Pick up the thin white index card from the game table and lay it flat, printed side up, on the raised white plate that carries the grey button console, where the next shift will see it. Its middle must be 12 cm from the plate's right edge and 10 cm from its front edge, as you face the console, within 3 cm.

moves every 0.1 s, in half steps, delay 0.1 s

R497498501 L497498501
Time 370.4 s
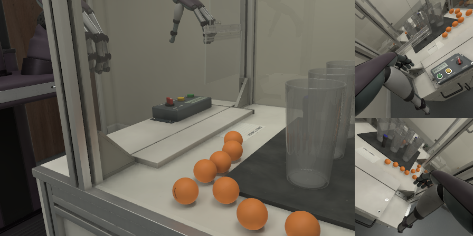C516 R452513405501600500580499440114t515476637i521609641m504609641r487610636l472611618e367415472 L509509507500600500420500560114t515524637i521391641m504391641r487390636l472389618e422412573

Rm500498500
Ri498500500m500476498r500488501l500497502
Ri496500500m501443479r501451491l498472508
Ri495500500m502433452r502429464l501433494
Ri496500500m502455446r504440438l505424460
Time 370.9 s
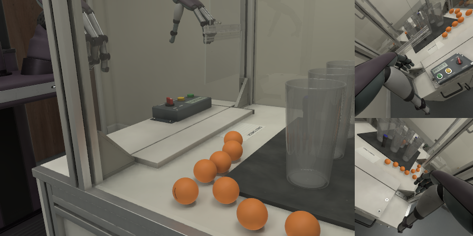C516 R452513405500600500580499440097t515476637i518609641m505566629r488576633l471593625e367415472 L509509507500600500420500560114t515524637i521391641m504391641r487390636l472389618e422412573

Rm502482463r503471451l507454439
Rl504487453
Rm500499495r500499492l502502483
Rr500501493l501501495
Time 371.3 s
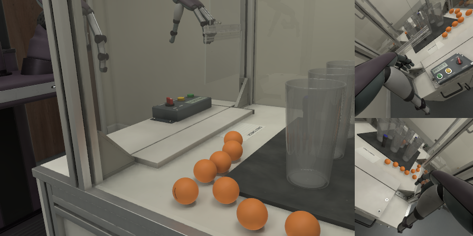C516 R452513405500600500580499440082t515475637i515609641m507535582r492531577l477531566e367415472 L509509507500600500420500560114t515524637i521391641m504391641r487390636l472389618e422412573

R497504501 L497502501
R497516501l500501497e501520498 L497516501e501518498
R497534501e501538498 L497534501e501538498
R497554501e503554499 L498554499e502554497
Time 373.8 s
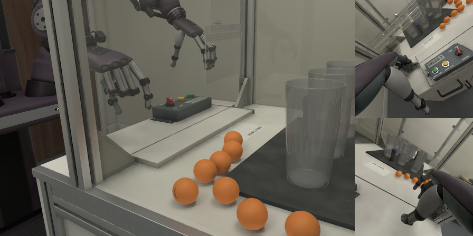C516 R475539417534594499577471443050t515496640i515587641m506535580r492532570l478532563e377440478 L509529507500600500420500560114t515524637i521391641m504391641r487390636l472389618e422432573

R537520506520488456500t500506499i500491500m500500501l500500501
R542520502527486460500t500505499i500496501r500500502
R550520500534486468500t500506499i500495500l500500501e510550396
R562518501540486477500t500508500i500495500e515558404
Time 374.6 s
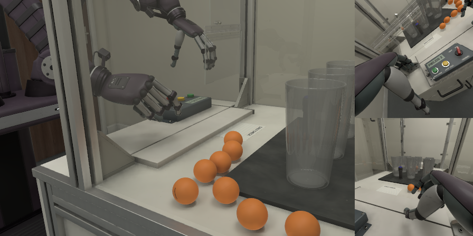C516 R494545421561572532572466439024t515512640i515567640m506535579r491532569l478532562e381454449 L509529507500600500420500560114t515524637i521391641m504391641r487390636l472389618e422432573

R621514524529504532500t500497500l500500502
R630510533520504531500
R628506532514506526500
R613502526509506518500
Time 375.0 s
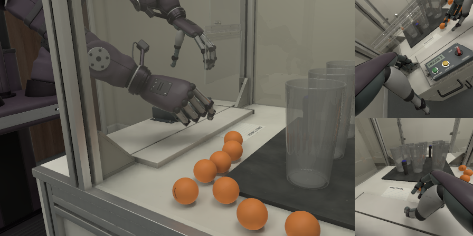C516 R513548427550573547575490435024t515514639i515570640m506535580r491532570l478532563e387468440 L509529507500600500420500560114t515524637i521391641m504391641r487390636l472389618e422432573

R594502523507506512500
R568502517
R547502513
R526500508
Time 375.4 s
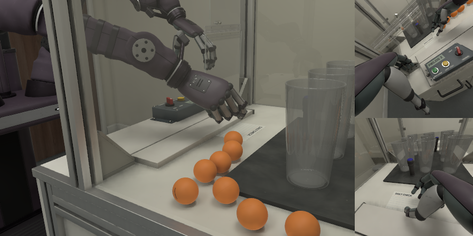C516 R530549431544575549574500433024t515514639i515570641m506535580r491532570l478532563e396487440 L509529507500600500420500560114t515524637i521391641m504391641r487390636l472389618e422432573

hold
R502498501
hold
hold
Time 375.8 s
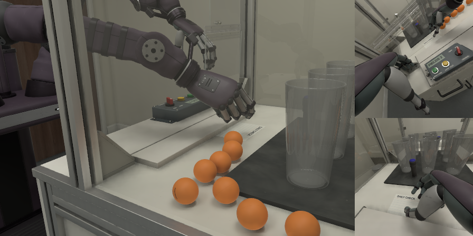C516 R534550432544575549574500433024t515514639i515570641m506535580r491532570l478532563e399492443 L509529507500600500420500560114t515524637i521391641m504391641r487390636l472389618e422432573

L497498498
hold
R496496499
R493496500
L497498501
hold
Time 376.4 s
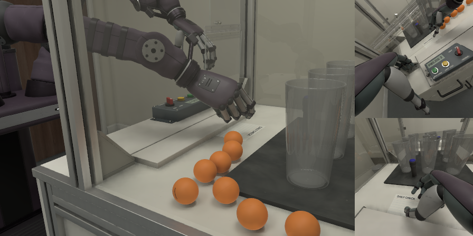C516 R533549432545575549574500433024t515514639i515570641m506535580r491532570l478532563e399491443 L509529507500600500420500560114t515524637i521391641m504391641r487390636l472389618e422432573

hold
hold
R510508507498500499500
R521520515
R530538520497500498500
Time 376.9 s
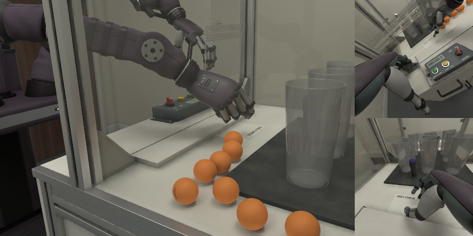C516 R533550432545575548574500433024t515514639i515570641m506535580r491532570l478532563e399491443 L509529507500600500420500560114t515524637i521391641m504391641r487390636l472389618e422432573

R528546519
R518542512
R508534506
R500524500
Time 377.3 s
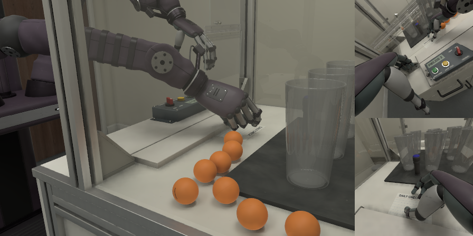C516 R538556435545576548574498433024t515514639i515570641m506535580r491532570l478532563e404501448 L509529507500600500420500560114t515524637i521391641m504391641r487390636l472389618e422432573

R499516502
R499510502
R502508501
R506506499500508500500
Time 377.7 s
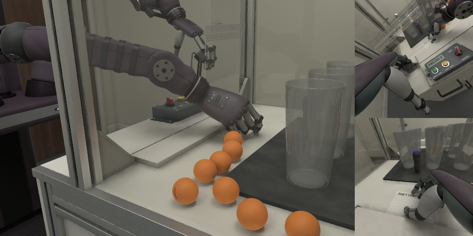C516 R539559435545575547574498433024t517513639i515569640m506535580r491532570l478532563e405504450 L509529507500600500420500560114t515524637i521391641m504391641r487390636l472389618e422432573

R510506500500516500500t498501500i500501500
R513506499498526499500t497501501
R516506498498532499500i499502501
R516506498498536499500t496502501e520494552
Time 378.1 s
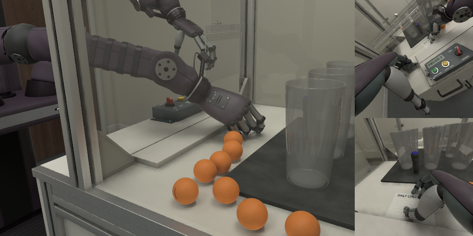C516 R541560434549575544569498428024t517513639i515569640m506535580r491532570l478532563e406504453 L509529507500600500420500560114t515524637i521391641m504391641r487390636l472389618e422432573

R514506497500534500500t495502500
R508502498500526500500t495502500
R504496498t494502499i500502500
R501486498
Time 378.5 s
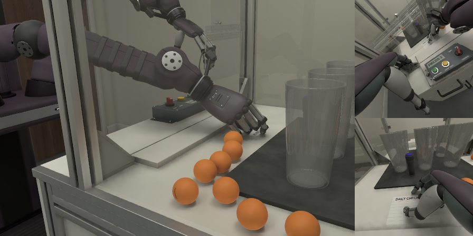C516 R544559434556575535555498417024t517513640i515569641m506535580r491532570l478532563e409502460 L509529507500600500420500560114t515524637i521391641m504391641r487390636l472389618e422432573

R498476499t495496500i500505500
R491464496501500498500t497492500i500507500
R483454493502496497500t502494500i500504500
R473456489505494496500t504488500i500511500
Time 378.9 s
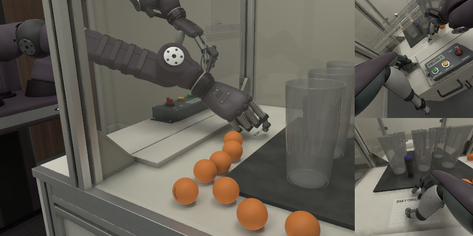C516 R544557433557575534553498415030t511510640i515575641m506535580r491532570l478532563e409501461 L509529507500600500420500560114t515524637i521391641m504391641r487390636l472389618e422432573

R469464486508494496500
R473478489
hold
R491494499
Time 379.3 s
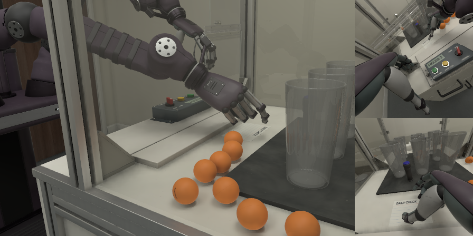C516 R541551431558573538555500416046t515499640i515585641m506535580r491532570l478532563e406491457 L509529507500600500420500560114t515524637i521391641m504391641r487390636l472389618e422432573

hold
hold
hold
R497508508498494499500t500512500i500488500
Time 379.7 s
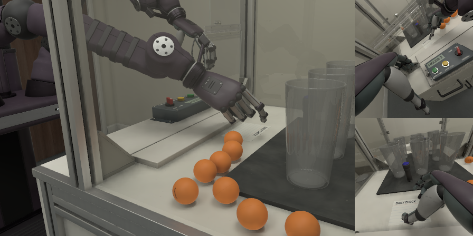C516 R540550431558572538555500417047t515498640i515586641m506535580r491532570l478532563e405489457 L509529507500600500420500560114t515524637i521391641m504391641r487390636l472389618e422432573

R499518516496486499500
R500532522494482501500t500510500i500488500
R499538519494482501500t500506500i500494500
R498536513494486501500
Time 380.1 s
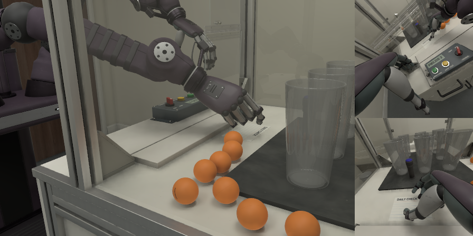C516 R540554434555573540561498421029t515510640i515573641m506535580r491532570l478532563e405492455 L509529507500600500420500560114t515524637i521391641m504391641r487390636l472389618e422432573

R495532507497492501500t500499500i500498500
R496524502t500503499i501489497m500500498r500500498l500500499
R496518499t500499500i500500499m500499500r500499500l500500499
R497514501i500500499r500499500l500500499
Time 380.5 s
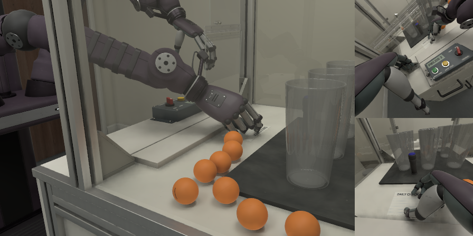C516 R540559435552574542565497424022t515513640i515565640m506535579r491532569l478532562e406496454 L509529507500600500420500560114t515524637i521391641m504391641r487390636l472389618e422432573

R498510499500502500500t499501500i500506501m500500501r500500501l500500501
R501510498500506500500l500500501
R505508496500512500500t497502500
R510508492500516500500t496502500i500501501
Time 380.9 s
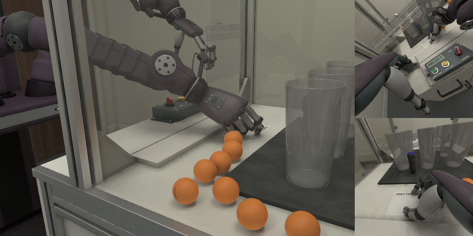C516 R540560434553574541563498423025t518512640i515569640m506535580r491532570l478532563e406497454 L509529507500600500420500560114t515524637i521391641m504391641r487390636l472389618e422432573

R513506492500518500500t495503500
R511500495t497504500i500499500
R504494498t498508499i500494499m500500497r500501497l500500497
R500484500t498508499i500493498m500500496r500500496
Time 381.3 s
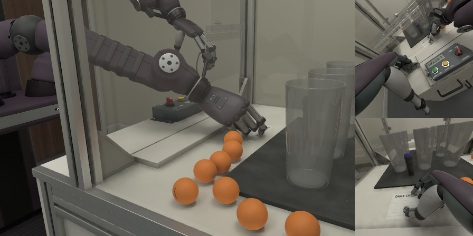C516 R543560433556574537557498418023t517514640i516569640m506535580r491532570l478532563e408499458 L509529507500600500420500560114t515524637i521391641m504391641r487390636l472389618e422432573

R499472502t498505499i500496499r500500497
R493462500501492498500t499498500i500503500m500500499
R485458494504484498500t500494501i500507502m500500502r500500502l500500502
R477462487508476496500t500480501i500520502m500500504r500500503
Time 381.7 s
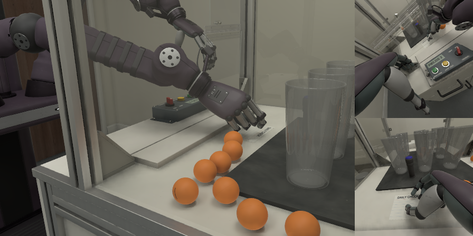C516 R543556433556574538558498419016t515519639i516565639m506535576r491532567l478532560e408498459 L509529507500600500420500560114t515524637i521391641m504391641r487390636l472389618e422432573

R475466488508474496500t500481500i500519501r500500503l500500502
R478476490506480495500t500486500l500500501
hold
hold
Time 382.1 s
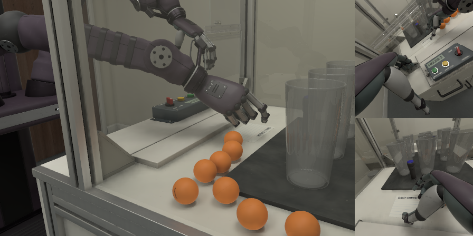C516 R539551432552571547568500426046t515499640i515585641m506535580r491532570l478532562e403497448 L509529507500600500420500560114t515524637i521391641m504391641r487390636l472389618e422432573

hold
hold
R496496499
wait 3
R496496499
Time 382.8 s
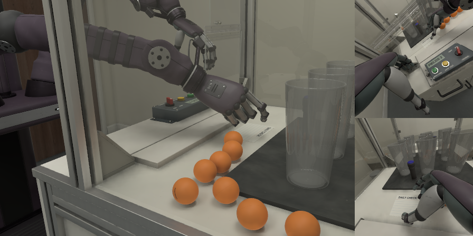C516 R539551431552570548568500427047t515499640i515586641m506535580r491532570l478532562e402497447 L509529507500600500420500560114t515524637i521391641m504391641r487390636l472389618e422432573

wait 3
R511508512499502502500t500499500
R523520520498504503500
R525532524497504505500
R518536520498504503500
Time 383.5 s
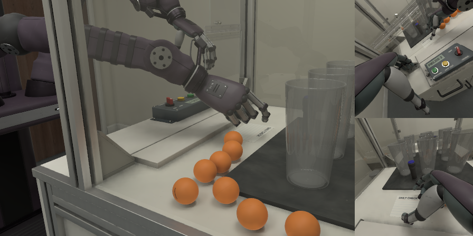C516 R541552433552571548568500427048t515498640i515586641m506535580r491532570l478532562e404500449 L509529507500600501420500560114t515524637i521391641m504391641r487390636l472389618e422432573

R506534509
R499532504
R496528499
R496526502t500503500i500498500
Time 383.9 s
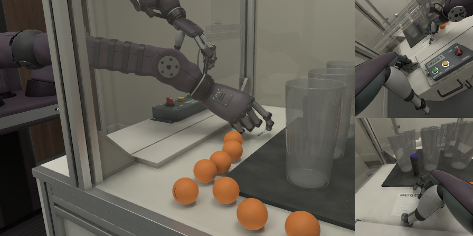C516 R543558435551572546567500426048t515497640i515586641m506535580r491532570l478532562e408509456 L509529507500600500420500560114t515524637i521391641m504391641r487390636l472389618e422432573

R496518502i500496500m500500499r500500499
Rt499507500i499492499m500500496r500500496l500500497
R495514504t499508500i499491499
Rm500500496r500500496l500500497
